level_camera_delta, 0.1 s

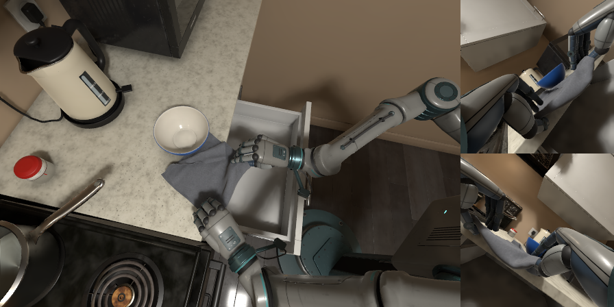R 46 541 209, -76 64 10, -63 -77 9, 0, tips 18 47 121, 21 61 122, 4 51 124, -13 50 120, -28 52 107. L -27 548 89, -44 71 55, 44 70 -56, 20, tips 15 -20 122, 21 -59 122, 4 -52 123, -12 -52 120, -27 -59 108. Camera 1480, 4 92 39, 100 -5 0

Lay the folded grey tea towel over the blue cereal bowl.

R500500500t499517491i499494499m501491497r500500500l500500500 L502501499500500500498t500500500i500500500m500504500r500505500l500503500
